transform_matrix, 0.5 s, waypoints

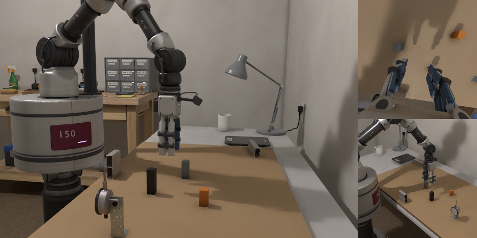R 506 188 125, 0 -1 -100, 68 -73 0, 60. Camera 1312 -349 373, -80 57 -17, 58 82 1
matrix: 0.733 0.680 0.000 0.506 0.680 -0.733 -0.007 0.188 -0.005 0.005 -1.000 0.125; gripper: 0.060

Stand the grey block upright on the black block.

matrix: 0.729 0.684 -0.002 0.481 0.684 -0.729 0.003 0.266 0.001 -0.004 -1.000 0.105
